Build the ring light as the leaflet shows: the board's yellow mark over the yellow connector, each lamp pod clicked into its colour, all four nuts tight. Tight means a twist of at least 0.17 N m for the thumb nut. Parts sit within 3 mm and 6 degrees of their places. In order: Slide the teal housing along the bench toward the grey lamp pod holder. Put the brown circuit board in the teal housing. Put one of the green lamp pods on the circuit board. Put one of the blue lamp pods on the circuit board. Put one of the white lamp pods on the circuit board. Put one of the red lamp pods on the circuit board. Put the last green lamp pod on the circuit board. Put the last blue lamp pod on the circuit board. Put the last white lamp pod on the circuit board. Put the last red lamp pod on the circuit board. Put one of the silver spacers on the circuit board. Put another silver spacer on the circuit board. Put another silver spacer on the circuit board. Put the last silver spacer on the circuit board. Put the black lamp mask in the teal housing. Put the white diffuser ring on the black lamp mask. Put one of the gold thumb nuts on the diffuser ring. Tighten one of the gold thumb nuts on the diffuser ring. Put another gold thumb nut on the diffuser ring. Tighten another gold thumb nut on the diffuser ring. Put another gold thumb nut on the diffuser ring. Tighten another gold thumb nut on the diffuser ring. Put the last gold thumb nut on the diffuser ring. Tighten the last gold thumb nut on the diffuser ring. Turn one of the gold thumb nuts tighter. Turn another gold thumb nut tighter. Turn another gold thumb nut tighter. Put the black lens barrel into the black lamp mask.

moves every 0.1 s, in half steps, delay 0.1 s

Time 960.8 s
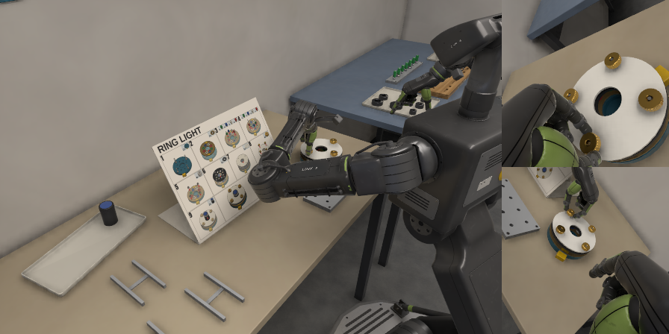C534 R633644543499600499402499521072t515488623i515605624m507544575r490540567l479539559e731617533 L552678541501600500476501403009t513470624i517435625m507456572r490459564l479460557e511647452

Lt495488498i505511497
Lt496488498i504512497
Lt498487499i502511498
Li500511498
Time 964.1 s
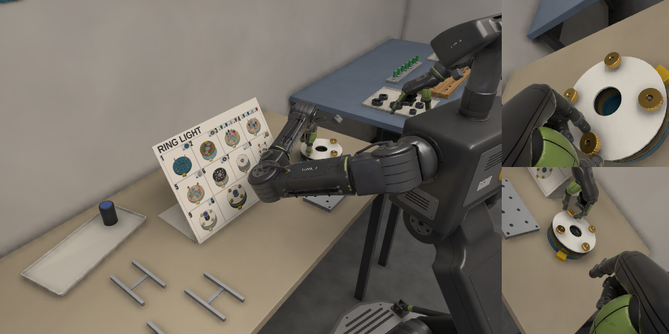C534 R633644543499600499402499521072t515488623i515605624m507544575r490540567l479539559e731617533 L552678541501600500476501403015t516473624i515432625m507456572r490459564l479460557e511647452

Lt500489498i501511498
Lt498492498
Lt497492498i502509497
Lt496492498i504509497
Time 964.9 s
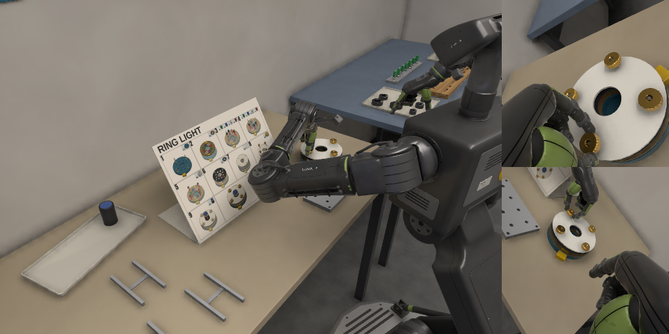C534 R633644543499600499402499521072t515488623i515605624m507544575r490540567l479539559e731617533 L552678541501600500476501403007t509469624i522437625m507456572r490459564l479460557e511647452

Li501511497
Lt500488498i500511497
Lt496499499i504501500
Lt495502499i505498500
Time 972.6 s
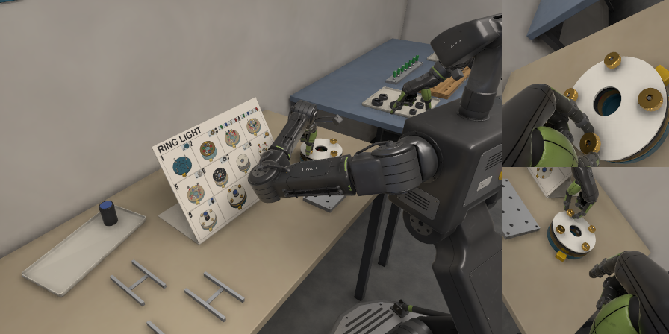C534 R633644543499600499402499521072t515488623i515605624m507544575r490540567l479539559e731617533 L552678541501600500476501403008t510469624i520436625m507456572r490459564l479460557e511648452

Lt497487499i503512498
hold
Lt496497500i503502500
Lt496500499i504499499
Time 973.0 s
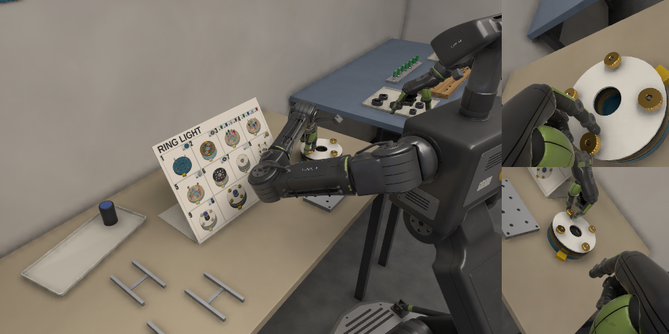C534 R633644543499600499402499521072t515488623i515605624m507544575r490540567l479539559e731617533 L552678541501600500476501403002t503465625i527441626m507456572r490459564l479460557e511647451

Lt496502499i505498499
L501500498t500505500i501496500
Lt507508500i494493500
Lt513508500i486492500
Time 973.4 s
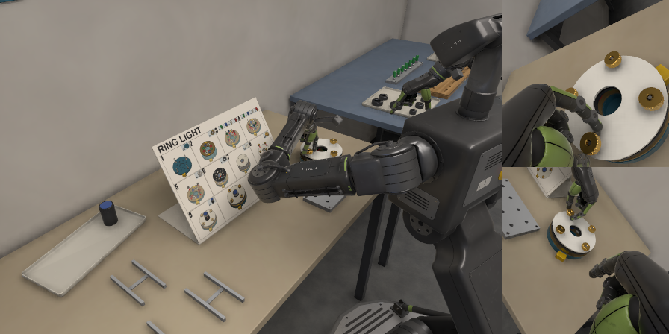C534 R633644543499600499402499521072t515488623i515605624m507544575r490540567l479539559e731617533 L552678541501600500476501403006t500468624i531438625m507456572r490459564l479460557e511648452

Lt515506500i485494500
Lt510501500i490500500
Lt505495499i497506499
Lt502490498i501511498
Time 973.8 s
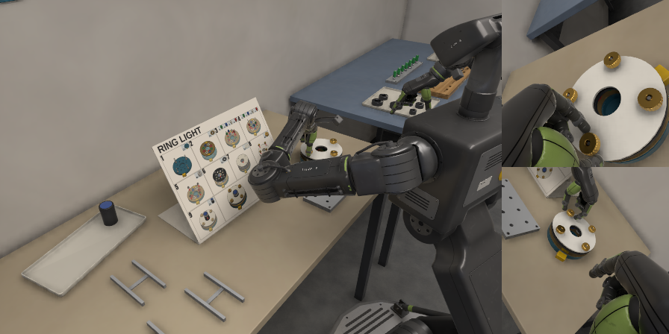C534 R633644543499600499402499521072t515488623i515605624m507544575r490540567l479539559e731617533 L552678541501600500476501403015t516474624i515432625m507456572r490459564l479460557e511648452

Lt501489498i502511498
Lt498491498
Lt497492498i502509498
Lt496491498i503509498
Lt495490498i504510497
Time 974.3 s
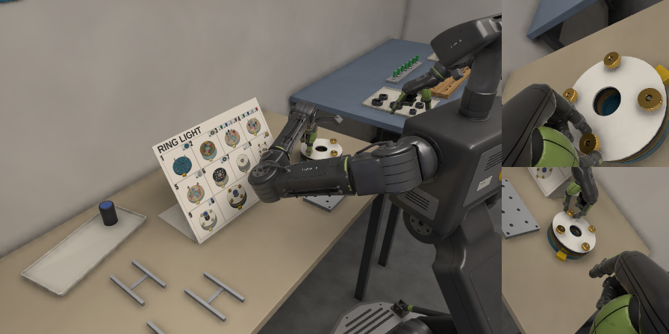C534 R633644543499600499402499521072t515488623i515605624m507544575r490540567l479539559e731617533 L552678541501600500476501403009t515470624i516436625m507456572r490459564l479460557e511648452

Lt495489498i505510497
Lt495488499i505511498
Lt496487499i503511498
Li502511498
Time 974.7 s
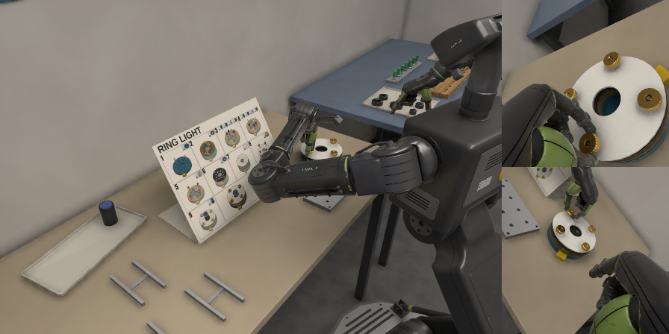C534 R633644543499600499402499521072t515488623i515605624m507544575r490540567l479539559e731617533 L552678541501600500476501403007t508469624i523438625m507456572r490459564l479460557e511648452

Lt500488498i500510497
Lt496498499i504500500
Lt495501500i505497500
Lt497503500i503496500
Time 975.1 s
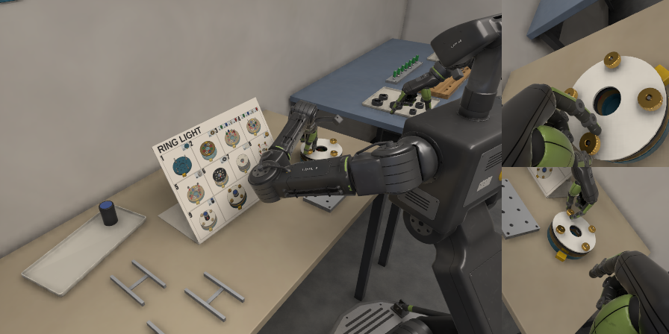C534 R633644543499600499402499521072t515488623i515605624m507544575r490540567l479539559e731617533 L552678541501600500476501403001t502465624i528442625m507456572r490459564l479460557e511648452

Lt503506500i496493500
Lt511508500i489492500
Lt516507500i485493500
Lt513503499i488498500
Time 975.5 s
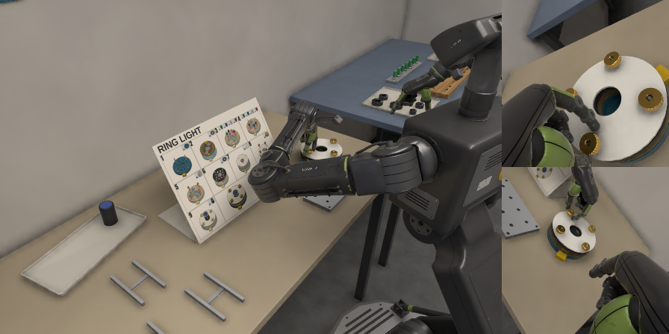C534 R633644543499600499402499521072t515488623i515605624m507544575r490540567l479539559e731617533 L552678541501600500476501403010t504470625i526434625m507456572r490459564l479460557e511648452

Lt507497499i494504500
Lt502492499i499509499
Lt501489498i502511498
Lt499491498i502510498
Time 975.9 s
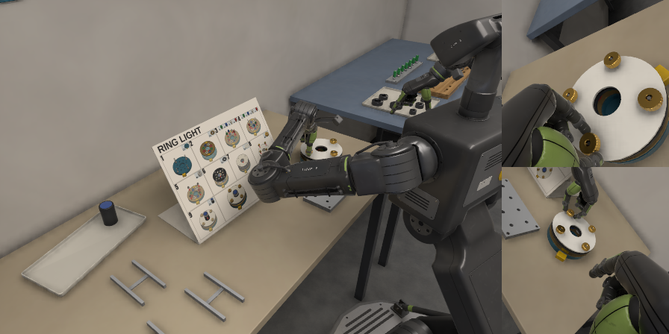C534 R633644543499600499402499521072t515488623i515605624m507544575r490540567l479539559e731617533 L552678541501600500476501403011t516471624i515434625m507456572r490459564l479460557e511648452

Lt498492498
Lt496491498i502509498
Lt495491498i504510497
Lt494489498i505510497
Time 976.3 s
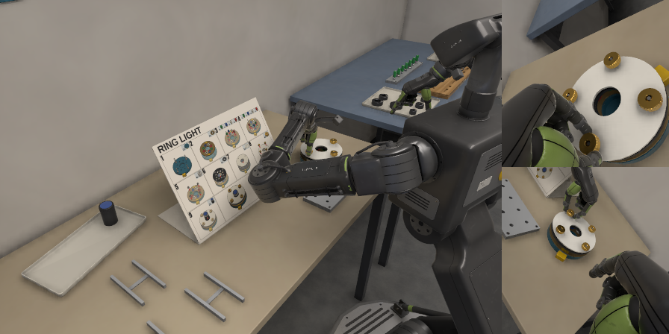C534 R633644543499600499402499521072t515488623i515605624m507544575r490540567l479539559e731617533 L552678541501600500476501403009t514470624i517436626m507456572r490459564l479460557e511648452

Lt495488498i505511497
Lt496487498i504511497
Lt498487498i503511497
Li501511498
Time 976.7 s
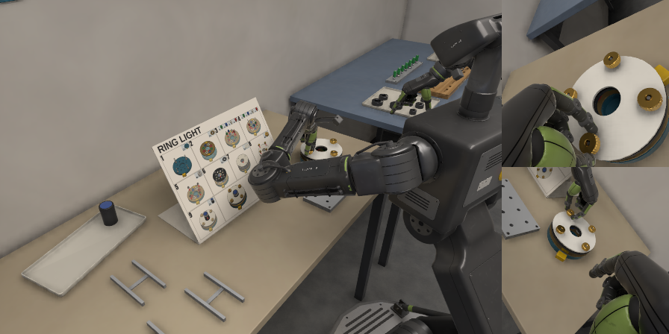C534 R633644543499600499402499521072t515488623i515605624m507544575r490540567l479539559e731617533 L552678541501600500476501403005t505467624i525439625m507456572r490459564l479460557e511648452

Lt496498500i503502500
Lt495500500i504498500
Lt496501500i504497500
Lt501504500i500494500
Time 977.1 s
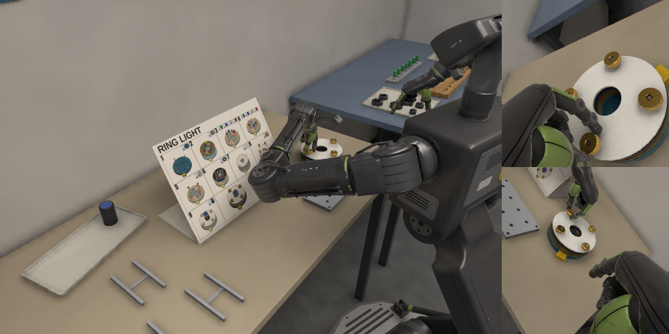C534 R633644543499600499402499521072t515488623i515605624m507544575r490540567l479539559e731617533 L552678541501600500476501403003t500466624i530440625m507456572r490459564l479460557e511648452

Lt508508500i492492500
Lt515508500i486493500
Lt515506500i486495500
Lt510500499i492501500
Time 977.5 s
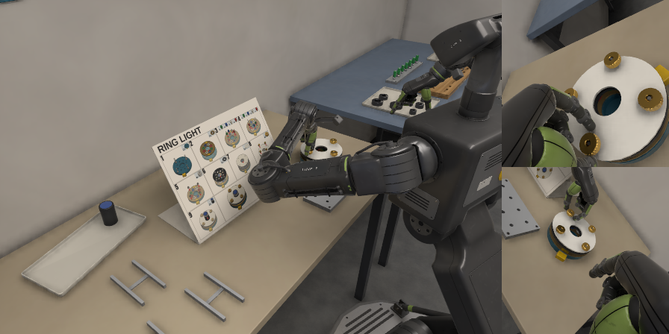C534 R633644543499600499402499521072t515488623i515605624m507544575r490540567l479539559e731617533 L552678541501600500476501403014t510473625i520432625m507456572r490459564l479460557e511648452

Lt504494499i498507499
Lt501489498i501511498
Lt498490498i501511498
hold
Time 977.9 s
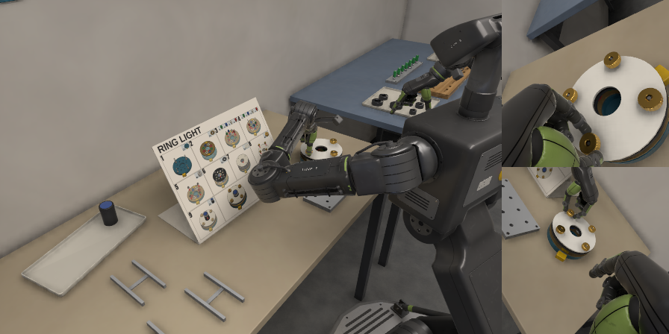C534 R633644543499600499402499521072t515488623i515605624m507544575r490540567l479539559e731617533 L552678541501600500476501403009t517470624i516435625m507456572r490459564l479460557e511648452

Lt497492498i502509498
Lt496491498i504509497
Lt495490498i505510497
Lt494489498i505510497
Lt495488498i504511498
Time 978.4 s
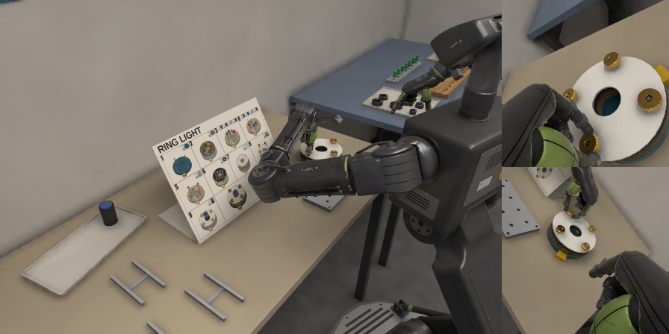C534 R633644543499600499402499521072t515488623i515605624m507544575r490540567l479539559e731617533 L552678541501600500476501403009t513470624i519437625m507456572r490459564l479460557e511648452

Lt496487499i503511498
Lt498487499i501511498
Lt496496500i503502500
Lt496499499i504499500
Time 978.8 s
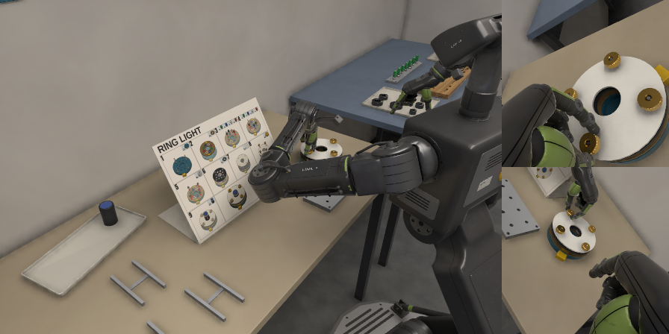C534 R633644543499600499402499521072t515488623i515605624m507544575r490540567l479539559e731617533 L552678541501600500476501403003t504467625i527441625m507456572r490459564l479460557e511648452

Lt495501499i505497500
Lt498503500i502496500
Lt505507500i495493500
Lt512508500i487493500
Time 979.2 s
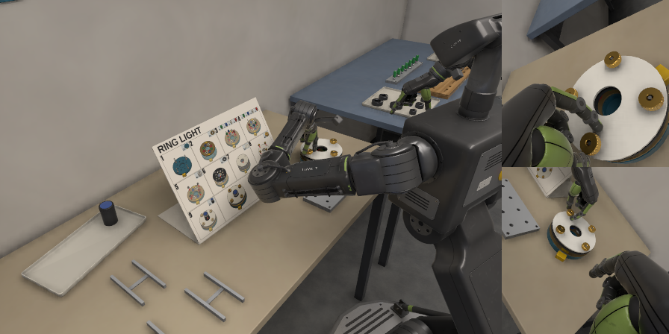C534 R633644543499600499402499521072t515488623i515605624m507544575r490540567l479539559e731617533 L552678541501600500476501403005t499467624i532438625m507456572r490459564l479460557e511648452

Lt516506500i485494500
Lt512502499i490499499
Lt506496499i496505499
Lt502491498i500510498
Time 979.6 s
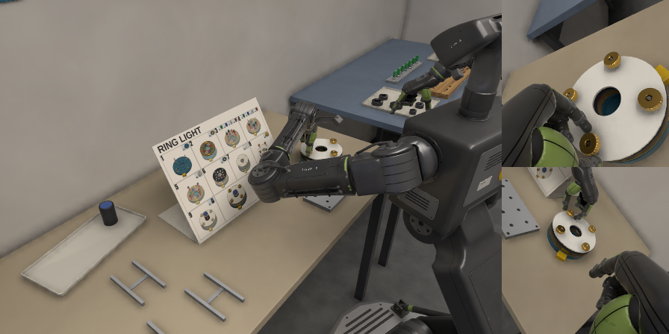C534 R633644543499600499402499521072t515488623i515605624m507544575r490540567l479539559e731617533 L552678541501600500476501403015t515474624i516431625m507456572r490459564l479460557e511648452

Lt501489498i501511498
Lt498491499
Lt497492498
Lt496491498i503509498
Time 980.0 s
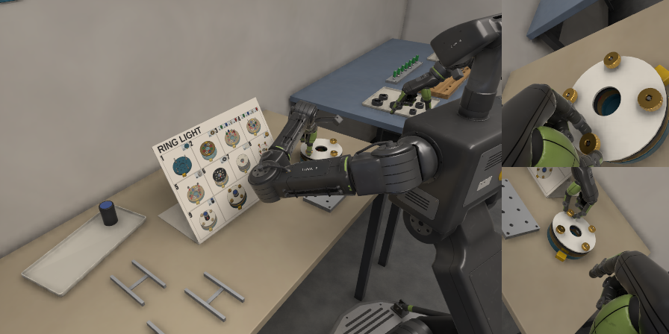C534 R633644543499600499402499521072t515488623i515605624m507544575r490540567l479539559e731617533 L552678541501600500476501403009t516470624i516436625m507456572r490459564l479460557e511648452

Lt495490498i504510498
Lt494489498i505510498
Lt495488498i505511497
Lt496487498i504511497
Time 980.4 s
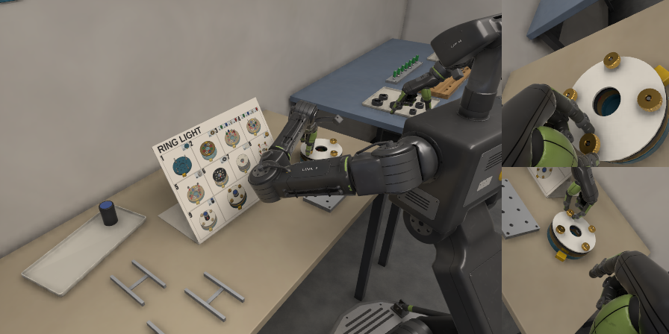C534 R633644543499600499402499521072t515488623i515605624m507544575r490540567l479539559e731617533 L552678541501600500476501403008t510469624i521437625m507456572r490459564l479460557e511648452

Lt498487498i503511497
Lt499487498
Lt495497499i503501500
Lt494500500i504498501
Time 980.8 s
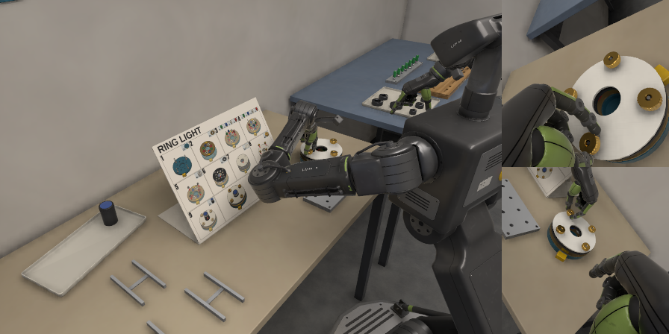C534 R633644543499600499402499521072t515488623i515605624m507544575r490540567l479539559e731617533 L552678541501600500476501403002t503465624i528442625m507456572r490459564l479460557e511648452

Lt496502500i503496501
Lt502505500i498494500
Lt510508500i491492500
L501498496t516508500i486493500
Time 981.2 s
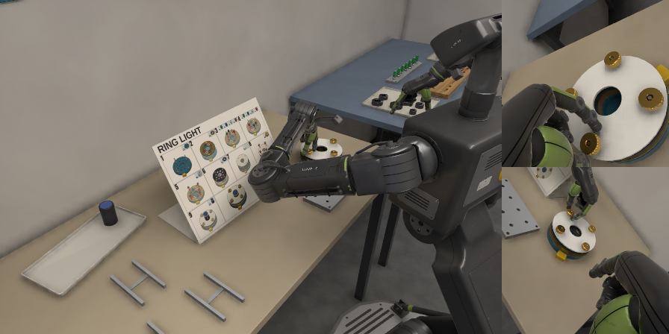C534 R633644543499600499402499521072t515488623i515605624m507544575r490540567l479539559e731617533 L552678541501600500476501403007t501468624i529437625m507456572r490459564l479460557e511648452

Lt514504500i487497500
Lt508499499i493502499
Lt503492499i498508499
Lt501489498i501511498
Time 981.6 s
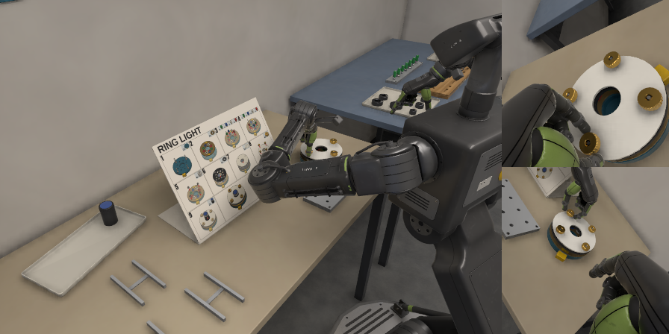C534 R633644543499600499402499521072t515488623i515605624m507544575r490540567l479539559e731617533 L552678541501600500476501403013t516472624i515433625m507456572r490459564l479460557e511648451

Lt498491498i501510498
Li502509498
Lt497492498i503509498
Lt496491498i504510498
Lt495490498i505510497
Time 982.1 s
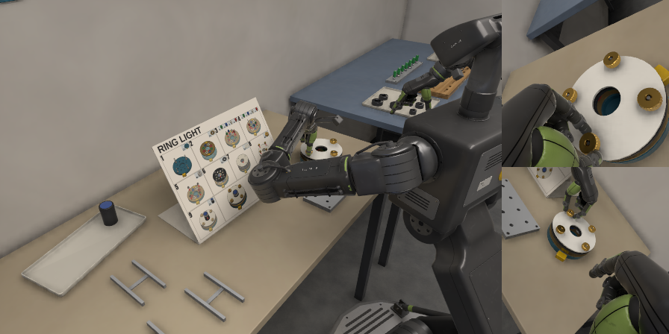C534 R633644543499600499402499521072t515488623i515605624m507544575r490540567l479539559e731617533 L552678541501600500476501403009t514470624i517435625m507456572r490459564l479460557e511648451

Lt495489498i505511497
Lt495488498i504511497
Lt497487499i503511498
Li501511498
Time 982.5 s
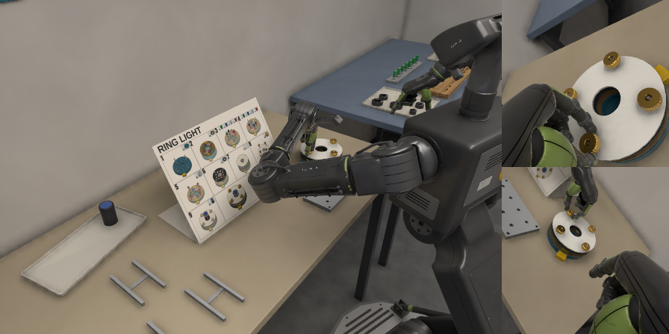C534 R633644543499600499402499521072t515488623i515605624m507544575r490540567l479539559e731617533 L552678541501600500476501403006t507468624i524438625m507456572r490459564l479460557e511648451

Lt496497500i503502500
Lt495500499i504499500
Lt495501500i504498500
Lt499504500i500496500
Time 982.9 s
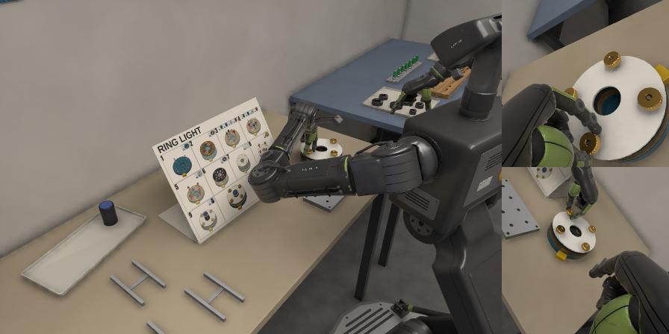C534 R633644543499600499402499521072t515488623i515605624m507544575r490540567l479539559e731617533 L552678541501600500476501403002t501466625i529440625m507456572r490459564l479460557e511648451

Lt507507500i494493500
Lt514508500i487492500
L499498497t516506499i486494500
Lt511501499i491500499
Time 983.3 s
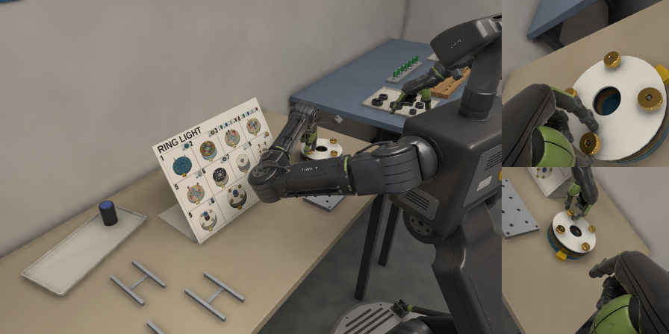C534 R633644543499600499402499521072t515488623i515605624m507544575r490540567l479539559e731617533 L552678541501600500476501403012t506471625i524433626m507456572r490459564l479460557e511648451

Lt505495499i496506499
Lt501490498i500510498
Lt500489498i501511498
Lt498491498
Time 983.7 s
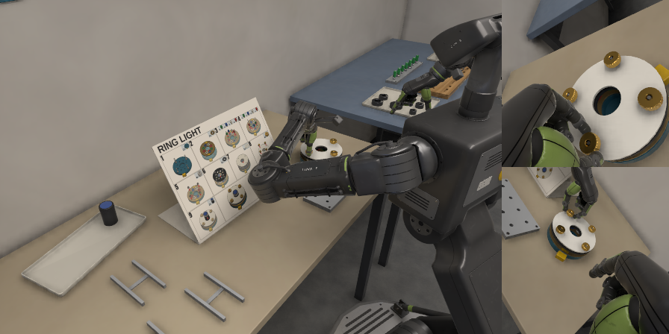C534 R633644543499600499402499521072t515488623i515605624m507544575r490540567l479539559e731617533 L552678541501600500476501403010t517471624i515435625m507456572r490459564l479460557e511648451

Lt497492498i502509498
Lt496491498i504509498
Lt495490498i505510498
Lt494489498i505511497
Lt495488498i505511497
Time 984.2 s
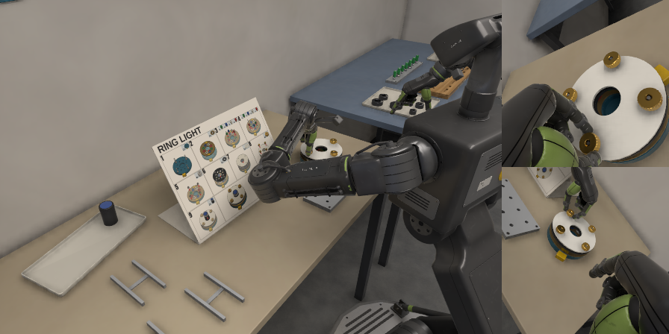C534 R633644543499600499402499521072t515488623i515605624m507544575r490540567l479539559e731617533 L552678541501600500476501403009t513470624i519436625m507456572r490459564l479460557e511648451

Lt496487498i503511497
Li502511498
Lt500488499i500510498
Lt495498500i503500500
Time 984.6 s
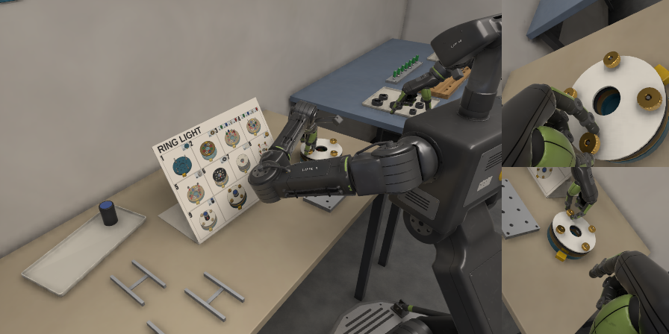C534 R633644543499600499402499521072t515488623i515605624m507544575r490540567l479539559e731617533 L552678541501600500476501403003t505466624i527440625m507456572r490459564l479460557e511648451

Lt494501500i504497500
Lt497503499i503496500
Lt503506500i497494500
Lt511508500i489492500
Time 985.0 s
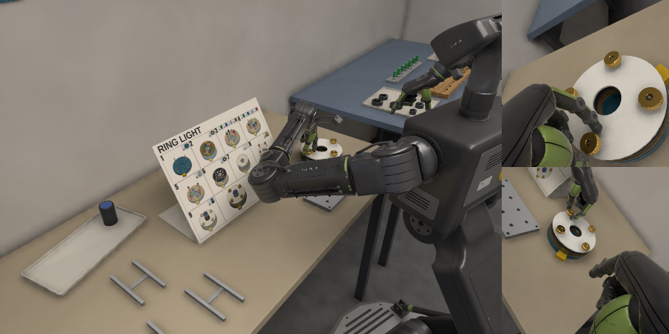C534 R633644543499600499402499521072t515488623i515605624m507544575r490540567l479539559e731617533 L551678541501600500476501403004t499466624i531439625m507456572r490459564l479460557e511648451

Lt516507500i485493500
Lt513503500i488498500
Lt507497499i494504499
Lt502492499i499509499
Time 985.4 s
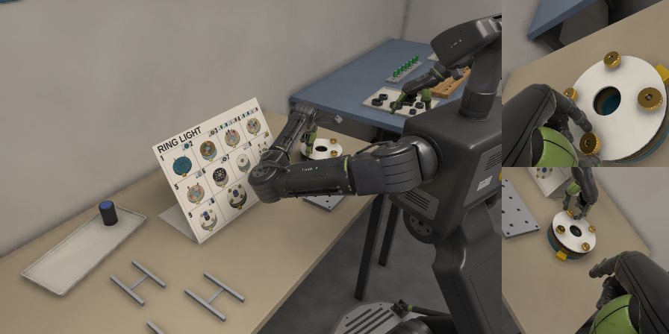C534 R633644543499600499402499521072t515488623i515605624m507544575r490540567l479539559e731617533 L552678541501600500476501403016t514474624i516431625m507456572r490459564l479460557e511648451

Lt501489498i501511498
Lt499491498i502510498
Lt498492498
Lt496491498i503509498
Lt496491498i504510498
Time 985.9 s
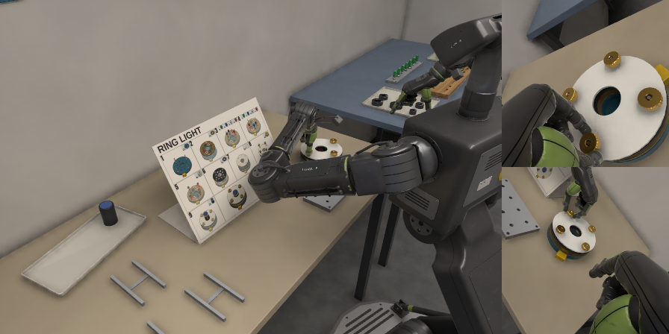C534 R633644543499600499402499521072t515488623i515605624m507544575r490540567l479539559e731617533 L552678541501600500476501403009t515470624i516435625m507456572r490459564l479460557e511648451

Lt495490498i505510498
Lt495488498i505511497
Lt496487498i504511497
Lt497487498i502511497
